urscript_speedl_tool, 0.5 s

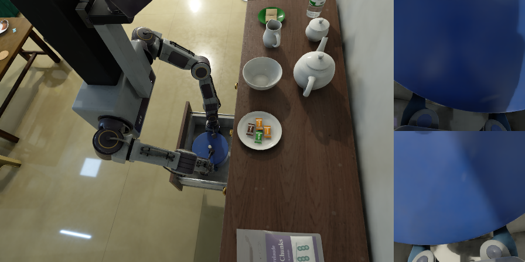R -113 1218 362, 4 98 22, 99 0 -16, 72. L -79 1217 561, -4 97 -23, -99 0 17, 72. Base. Camera 1605, -13 89 43, 99 14 0

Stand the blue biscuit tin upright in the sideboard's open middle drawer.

speedl(in_tool([-0.006, -0.001, 0.024, 0.00, 0.00, 0.00]), a=5) # right
rq_move(0) # right
speedl(in_tool([-0.007, -0.001, 0.023, 0.00, 0.00, 0.00]), a=5) # left
rq_move(0) # left
set_base([0.000, 0.000, 0.000])
